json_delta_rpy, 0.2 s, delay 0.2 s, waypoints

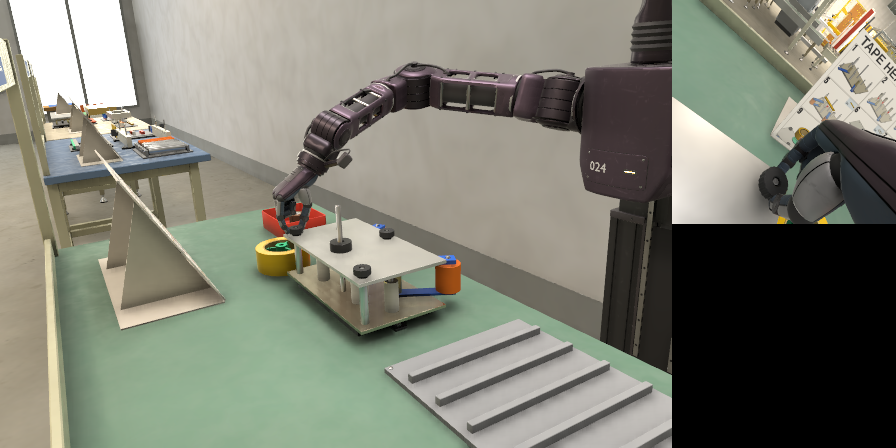R 596 -336 122, 0 0 -100, 100 -8 0, 9, tips 6 24 103, 14 54 105, 6 36 56, -8 34 50, -18 34 45. Base. Camera 967 615 445, -42 -86 -30, -89 46 -7

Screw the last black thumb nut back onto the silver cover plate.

{"arm": {"position": {"x": -0.1, "y": 1.4, "z": 0.6}, "rotation": {"roll": -0.3, "pitch": -0.3, "yaw": -9.7}, "grip": 0.00, "thumb": {"thumb_x": 12.6, "thumb_y": 31.0, "thumb_z": -14.5}, "index": {"index_x": 4.8, "index_y": -29.4, "index_z": -14.7}, "middle": {"middle_x": 0.0, "middle_y": 0.0, "middle_z": -2.0}, "ring": {"ring_x": 0.0, "ring_y": 0.0, "ring_z": -1.8}, "little": {"little_x": 0.1, "little_y": -0.2, "little_z": -1.3}}, "base": {"forward": 0.2, "left": 0.0, "turn_left": 0.0}}
